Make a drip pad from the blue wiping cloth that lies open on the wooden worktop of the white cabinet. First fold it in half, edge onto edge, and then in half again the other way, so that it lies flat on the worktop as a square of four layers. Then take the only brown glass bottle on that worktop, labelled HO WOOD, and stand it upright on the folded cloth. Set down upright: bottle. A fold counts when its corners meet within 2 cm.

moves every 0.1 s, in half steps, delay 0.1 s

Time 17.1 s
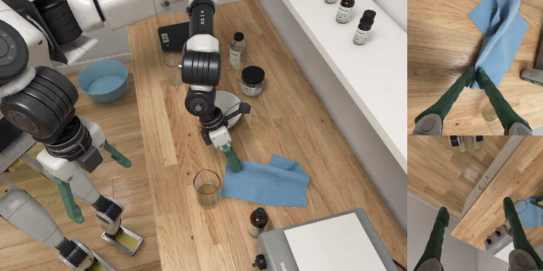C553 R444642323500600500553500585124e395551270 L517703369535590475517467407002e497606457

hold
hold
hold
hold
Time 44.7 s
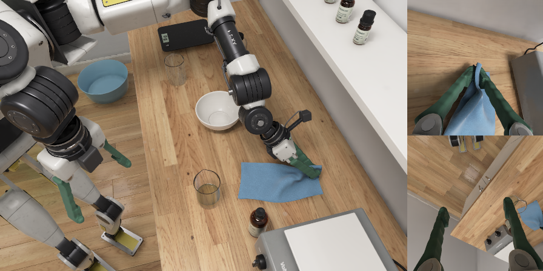C553 R445642323500600500553500585124e395551270 L571702361567569473496467406003e500608445

hold
hold
hold
hold
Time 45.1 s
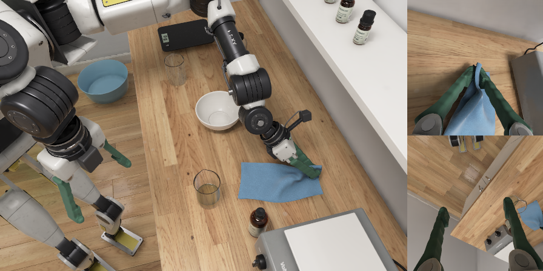C553 R445642323500600500553500585124e395551270 L571702361567569473496467406003e500608445

hold
hold
hold
hold
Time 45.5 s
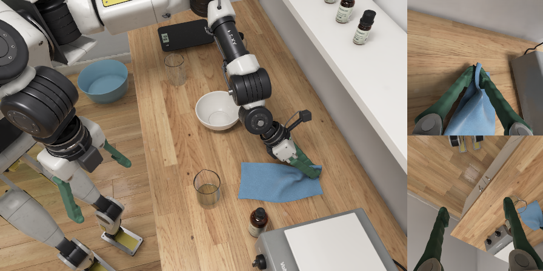C553 R445642323500600500553500585124e395551270 L571702361567569473496467406003e500608445

hold
hold
hold
hold
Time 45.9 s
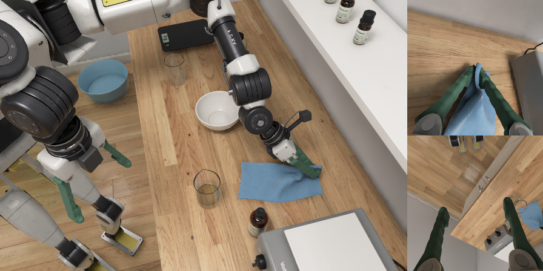C553 R445642323500600500553500585124e395551270 L571702361567569473496467406003e500608445

hold
hold
hold
hold
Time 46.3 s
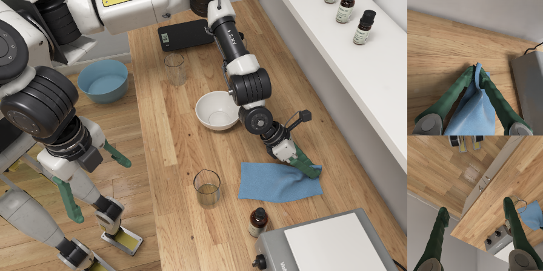C553 R445642323500600500553500585124e395551270 L571702361567569473496467406003e500608445

hold
hold
hold
hold
